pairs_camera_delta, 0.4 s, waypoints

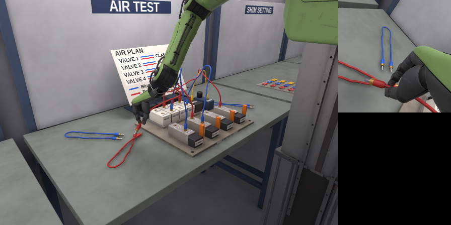R -108 31 928, 1 89 45, -88 -21 43, 0, tips 20 37 125, 21 56 126, 6 33 91, -11 42 110. Base. Camera 1361, 0 -92 -39

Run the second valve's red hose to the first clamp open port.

position x=+5 y=-7 z=-5 rotation rx=+6.2 ry=-5.2 rz=-5.5 thumb thumb_x=+0 thumb_y=+3 thumb_z=-1 index index_x=+0 index_y=-2 index_z=-1 middle middle_x=+0 middle_y=+0 middle_z=+0 ring ring_x=+1 ring_y=-1 ring_z=-1 | base forward=+0 left=+0 turn_left=+0.0
